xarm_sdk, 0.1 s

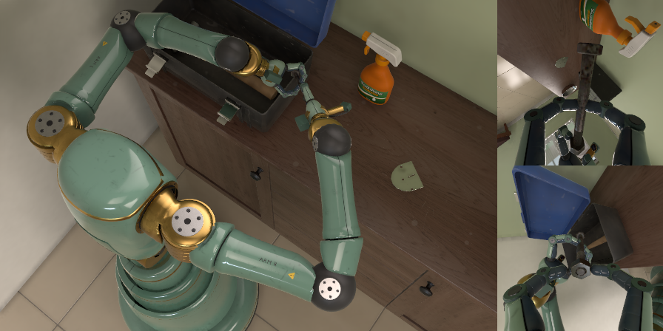R 405 -180 278, 52 67 -52, -23 -48 -85, 22, tips 0 -18 84, 0 15 84. L 435 -154 247, 38 -72 -58, 78 -9 62, 3, tips 0 9 84, 0 -5 84. Camera -65 -473 1337, 25 26 -93, 60 -80 -6
right.set_servo_cartesian([405.0, -179.6, 278.3, -121.7, -5.7, -34.2])
right.set_gripper_position(227)
right.move_thumb(0.0, -18.2, 84.5)
right.move_index(0.0, 14.9, 84.4)
left.set_servo_cartesian([434.5, -154.3, 246.8, 132.8, 31.8, 54.0])
left.set_gripper_position(27)
left.move_thumb(0.0, 8.8, 83.7)
left.move_index(0.0, -4.8, 84.4)

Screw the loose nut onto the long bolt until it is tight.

right.set_servo_cartesian([405.0, -179.5, 278.1, -121.7, -5.8, -34.2])
right.set_gripper_position(282)
right.move_thumb(0.0, -19.1, 84.4)
right.move_index(0.0, 19.0, 84.3)
left.set_servo_cartesian([434.4, -154.3, 247.1, 132.8, 31.7, 54.0])
left.set_gripper_position(0)
left.move_thumb(0.0, -5.1, 72.9)
left.move_index(0.0, 16.3, 63.4)
